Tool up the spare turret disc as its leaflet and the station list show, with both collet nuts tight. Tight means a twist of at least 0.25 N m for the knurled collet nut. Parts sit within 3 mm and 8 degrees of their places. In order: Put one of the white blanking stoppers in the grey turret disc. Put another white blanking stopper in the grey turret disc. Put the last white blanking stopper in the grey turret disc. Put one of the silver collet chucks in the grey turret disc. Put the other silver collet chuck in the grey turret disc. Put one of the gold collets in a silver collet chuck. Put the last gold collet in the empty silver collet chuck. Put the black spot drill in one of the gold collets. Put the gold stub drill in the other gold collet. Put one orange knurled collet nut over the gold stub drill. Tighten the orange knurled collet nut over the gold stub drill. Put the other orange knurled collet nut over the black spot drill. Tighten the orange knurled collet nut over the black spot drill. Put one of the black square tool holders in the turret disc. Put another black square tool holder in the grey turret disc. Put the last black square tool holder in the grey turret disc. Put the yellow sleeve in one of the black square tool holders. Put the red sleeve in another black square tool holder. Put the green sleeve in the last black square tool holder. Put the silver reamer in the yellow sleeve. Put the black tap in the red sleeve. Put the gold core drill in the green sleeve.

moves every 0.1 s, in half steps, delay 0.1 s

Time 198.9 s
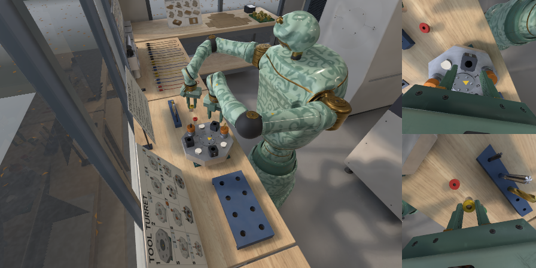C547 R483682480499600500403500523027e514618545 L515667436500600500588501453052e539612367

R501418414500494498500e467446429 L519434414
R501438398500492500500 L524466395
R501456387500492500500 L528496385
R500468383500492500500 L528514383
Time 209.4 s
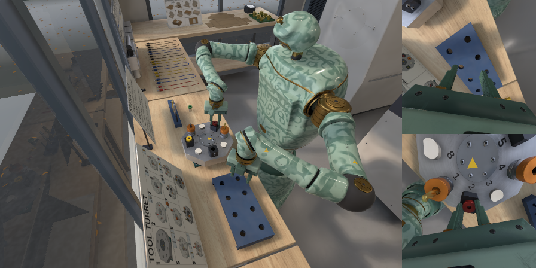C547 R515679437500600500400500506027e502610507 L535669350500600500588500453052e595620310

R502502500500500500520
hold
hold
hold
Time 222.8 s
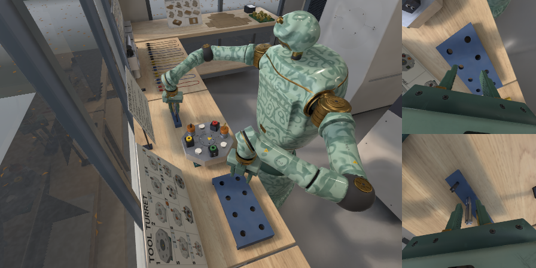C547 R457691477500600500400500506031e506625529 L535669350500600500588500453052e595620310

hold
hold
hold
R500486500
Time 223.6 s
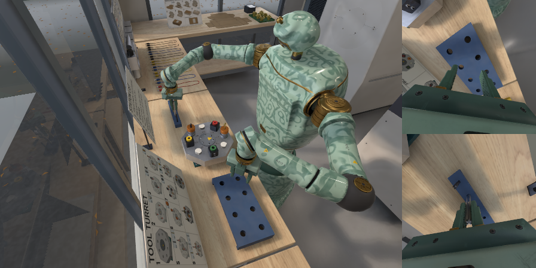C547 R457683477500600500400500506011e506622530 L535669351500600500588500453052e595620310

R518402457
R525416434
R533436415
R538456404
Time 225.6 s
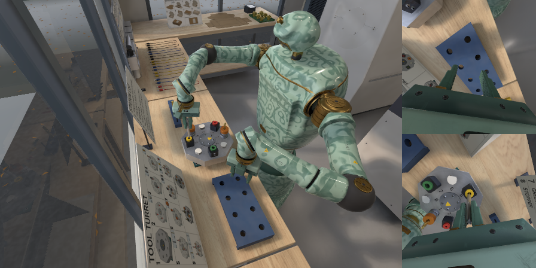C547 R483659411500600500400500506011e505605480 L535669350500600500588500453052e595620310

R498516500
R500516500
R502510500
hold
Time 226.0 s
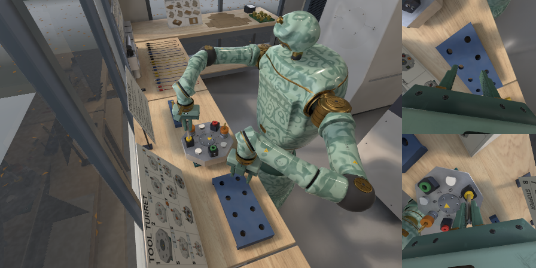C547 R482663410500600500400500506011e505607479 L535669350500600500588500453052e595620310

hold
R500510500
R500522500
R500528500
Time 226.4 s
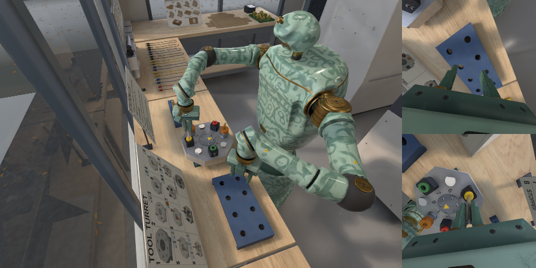C547 R482665410500600500400500506011e505608479 L535669350500600500588500453052e595620310

R502528500
R502528502
R502524502
R502514500
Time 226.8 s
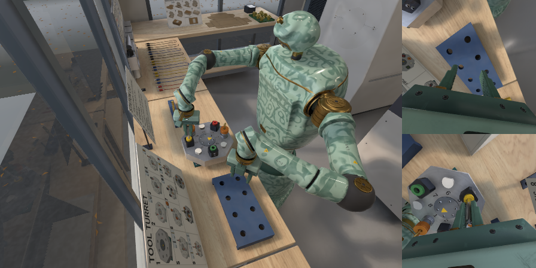C547 R482671410500600500400500506011e504611479 L535669350500600500588500453052e595620310

R500504500
hold
hold
R502502500500500500516
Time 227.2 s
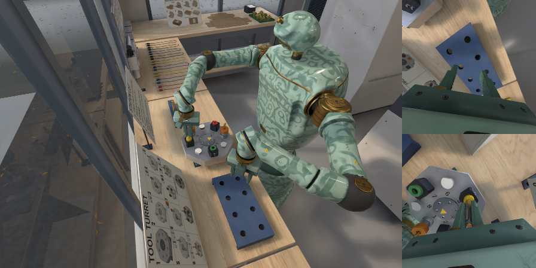C547 R482672410500600500400500506011e504612479 L535669350500600500588500453052e595620310

hold
hold
hold
R500494500
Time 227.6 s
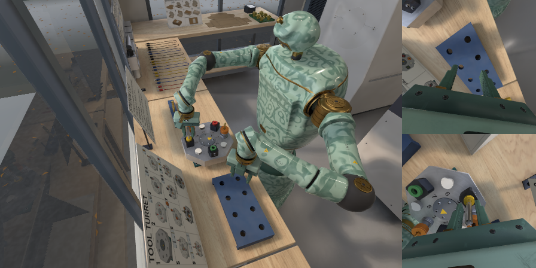C547 R482672410501600500400501506027e504613479 L535669350500600500588500453052e595620310

R500474500
R502448502
R501420504e506448501
R497410514e507442506
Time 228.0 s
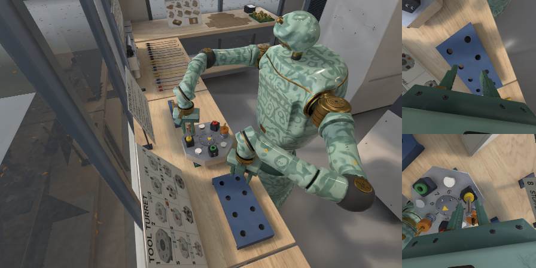C547 R482665410500600500400500506027e505610480 L535669350500600500588500453052e595620310

R484440546
R469482581
R461520600
R461538600
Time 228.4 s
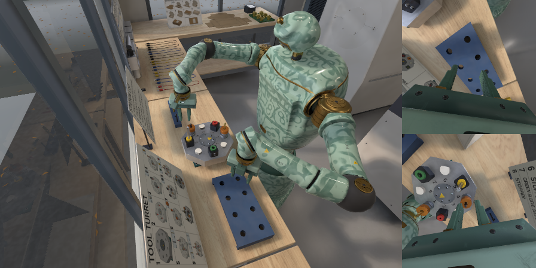C547 R478655422500600499400500506027e504602488 L535669350500600500588500453052e595620310

R464546596
R464546596
R464548596
R464548596
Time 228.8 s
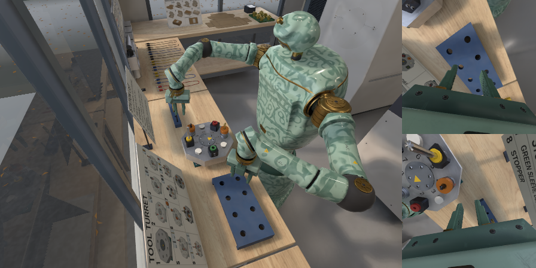C547 R469665443501600499400501506027e502608506 L535669350500600500588500453052e595620310

R465550593
R469550585
R477546565502500502500
R484540542
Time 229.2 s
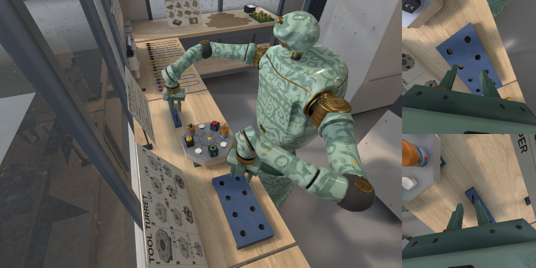C547 R462676462501600499400501506027e503616520 L535669351500600500588500453052e595620310

R494524519
hold
hold
R500498500
R500502500
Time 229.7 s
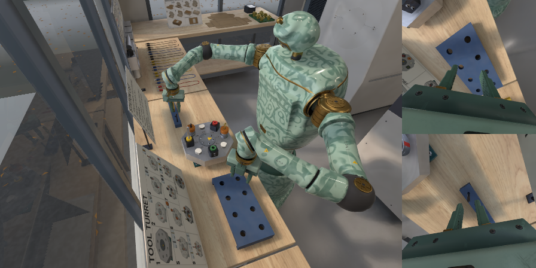C547 R461681465500600500400500506027e504619524 L535669350500600500588500453052e595620310

R500514498
R501530496
R500540498
R502544498
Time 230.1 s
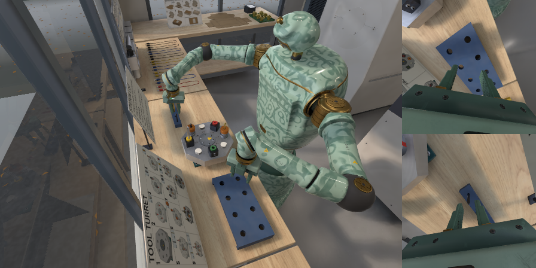C547 R460684465500600500400500506027e504621523 L535669350500600500588500453052e595620310

R502540500
R502534500
R502518500
R500504500
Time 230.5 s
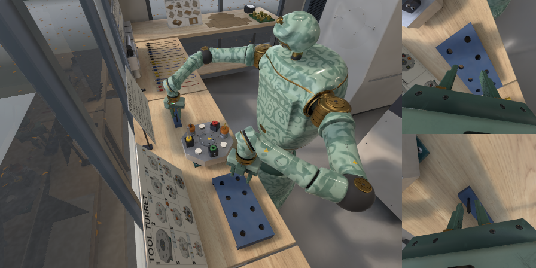C547 R461693465500600500400500506027e504626522 L535669350500600500588500453052e595620310

hold
hold
R502500500500500500473
hold
hold
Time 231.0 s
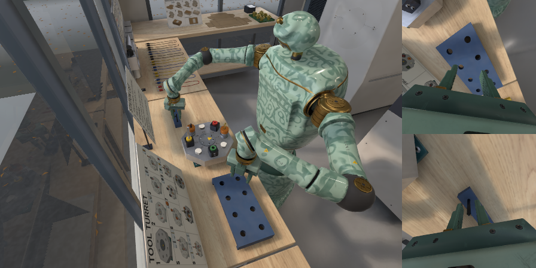C547 R461693465500600500400500506024e504626522 L535669350500600500588500453052e595620310

hold
R500494500
R500472500e500478502
R505448497
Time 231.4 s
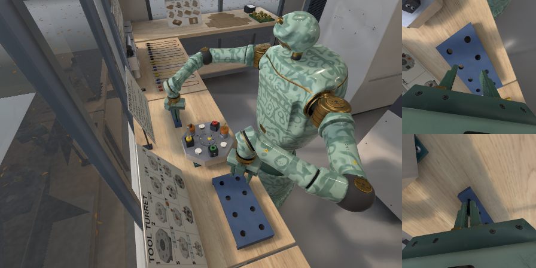C547 R461693465500600500400500506007e504626522 L535669350500600500588500453052e595620310

R532430487
R562428471
R583436459
R595446454
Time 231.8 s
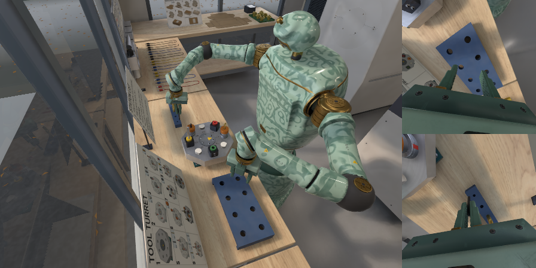C547 R467680462499600500400499506007e504618524 L535669351500600500588500453052e595620310

R599452451
R602454449
R604456450
R603458452
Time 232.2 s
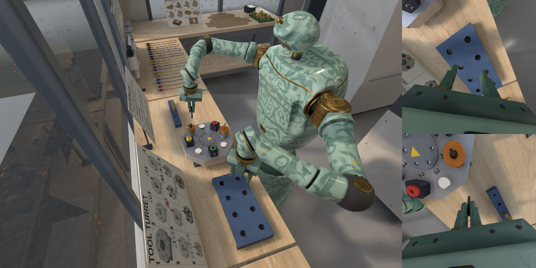C547 R487670452499600500400499506007e504610522 L535669350500600500588500453052e595620310

R601460451498500498500
R597464452
R578482462
R555498473
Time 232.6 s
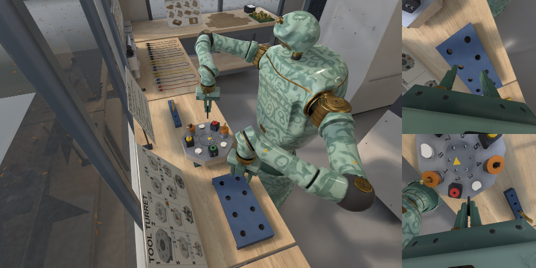C547 R508661442499600500400499506007e504600514 L535669350500600500588500453052e595620310

R530504486
hold
hold
hold
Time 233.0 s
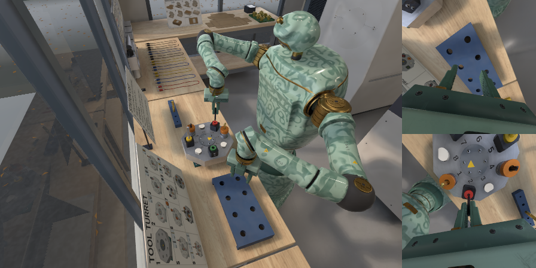C547 R515661438500600500400500506007e504599510 L535669350500600500588500453052e595620310

R503508497500500498500
R503516495
R501518494
R500516498
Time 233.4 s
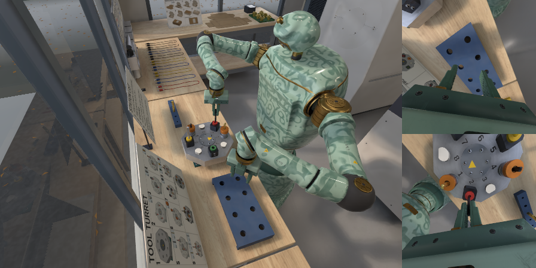C547 R515664437501600500400501506007e503600509 L535669350500600500588500453052e595620310

hold
hold
hold
R500502502
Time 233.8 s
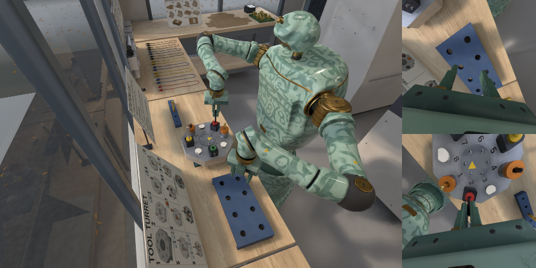C547 R515664437501600500400501506007e503601508 L535669350500600500588500453052e595620310

R499496504
R499502504
R500508502
hold
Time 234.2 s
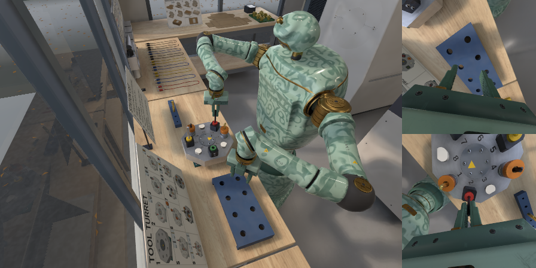C547 R515665437501600500400501506007e503601509 L535669350500600500588500453052e595620310

hold
hold
R502510500
R500524502
R500530502
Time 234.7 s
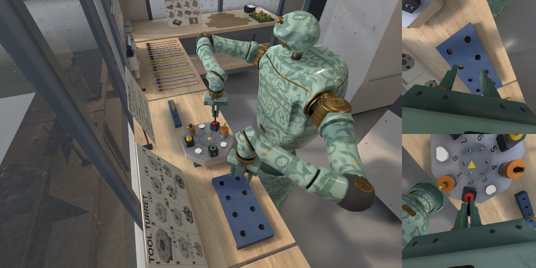C547 R515666437501600500400501506007e503602508 L535669350500600500588500453052e595620310

R500528500
R502526500
R502526500
R502516500
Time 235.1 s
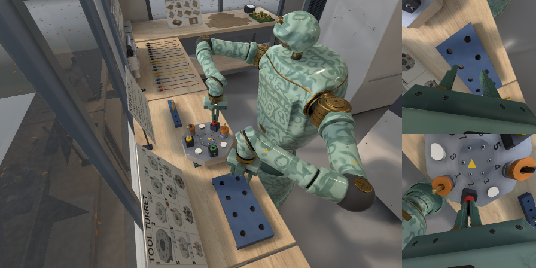C547 R515673437501600500400501506007e502606508 L535669350500600500588500453052e595620310

hold
hold
R502502502500500500526
hold
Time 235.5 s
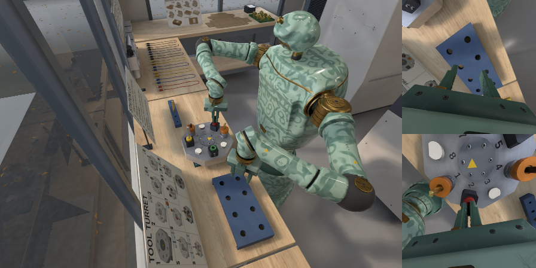C547 R515674437501600500400501506007e502607508 L535669350500600500588500453052e595620310

hold
R500500500
R500486500
R500464500
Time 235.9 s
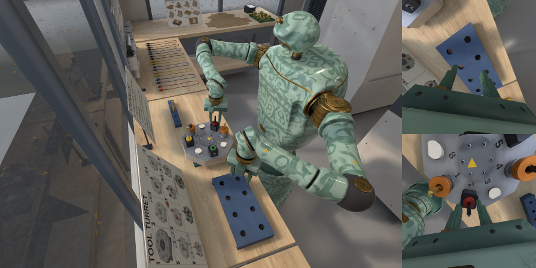C547 R515675438501600500400501506033e502608508 L535669350500600500588500453052e595620310

R492444508
R474436523
R451452542
R431480560
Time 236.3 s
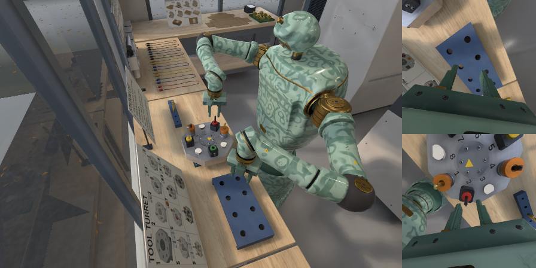C547 R512665440501600500400501506033e503601511 L535669350500600500588500453052e595620310

R419502570
R416512571
R418514572
R416516573
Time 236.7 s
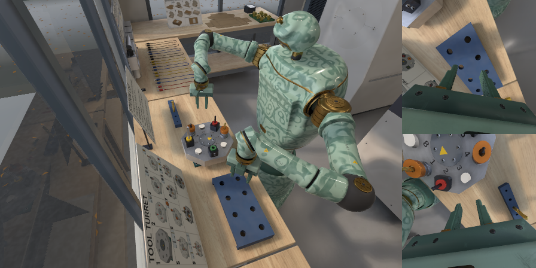C547 R496664453501600499400501506033e506604525 L535669351500600500588500453052e595620310

R416516573502500502500
R416516573
R416516571
R416516571
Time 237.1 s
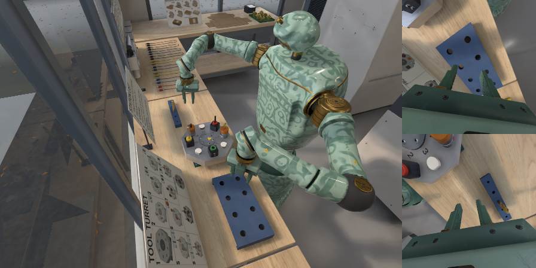C547 R478667469501600500400501506033e509610534 L535669351500600500588500453052e595620310

R417518569
R419520568
R431524558
R452528540
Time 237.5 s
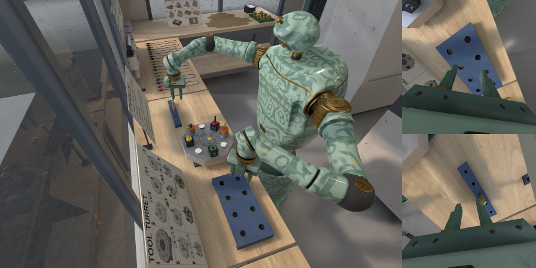C547 R460671483501600500400501506033e509614537 L535669351499600500588500453052e595620310

R474524523
R490512508
hold
hold
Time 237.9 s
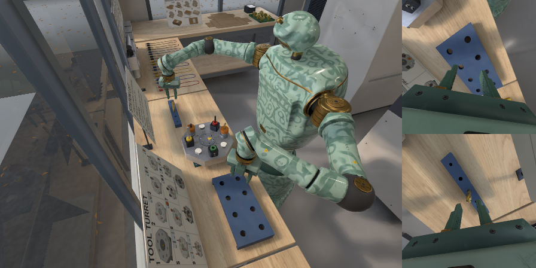C547 R453676489501600500400501506033e509618536 L535669350500600500588500453052e595620310

hold
hold
R500518498
R501538496
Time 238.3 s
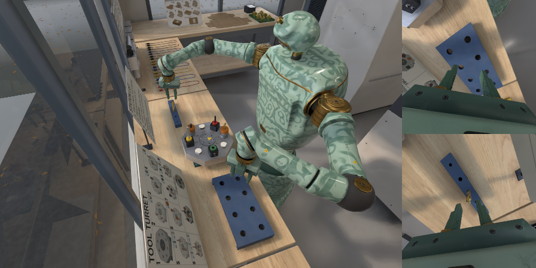C547 R453676489500600500400500506033e509618536 L535669350500600500588500453052e595620310

R501552496
R500554500
R500552500
R500542500
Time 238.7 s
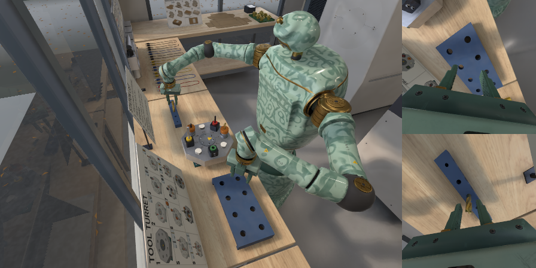C547 R453687489501600500400501506033e508622535 L535669350500600500588500453052e595620310

R502524500
R502508500
hold
hold
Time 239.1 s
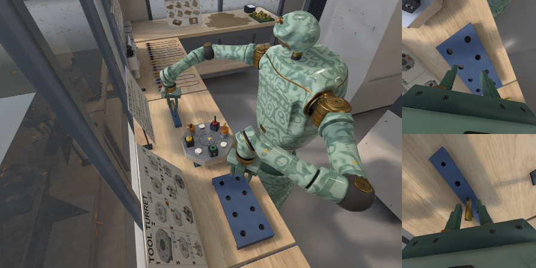C547 R453692489500600500400500506033e508625535 L535669351500600500588500453052e595620310

R500498500500500500467
hold
hold
hold
R502486500
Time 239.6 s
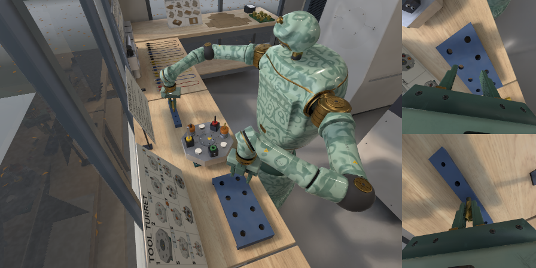C547 R453692489500600500400500506013e508625534 L535669350500600500588500453052e595620310

R502462500
R503432495
R509408486
R521404470
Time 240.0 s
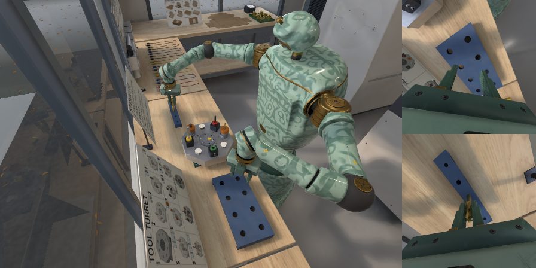C547 R453684488500600500400500506013e509622535 L535669351500600500588500453052e595620310

R537414447
R548432425e491456475
R555452412e488462464
R558468405e487470458
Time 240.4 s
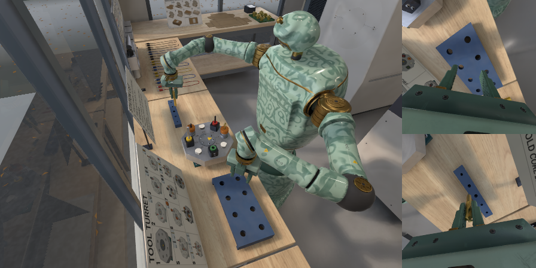C547 R460667478500600500400500506013e508613533 L535669351500600500588500453052e595620310

R561474403e486474452
R563478403e486472444
R561480403
R561480403
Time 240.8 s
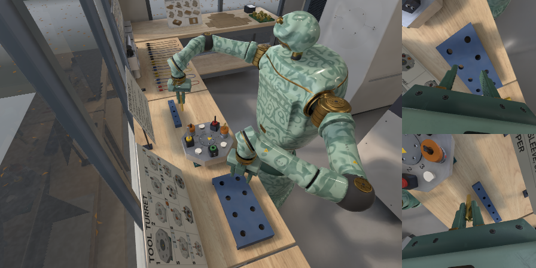C547 R472661458500600500400500506013e505606523 L535669351500600500588500453052e595620310

R561480403
R560480405
R560480405
R560478405
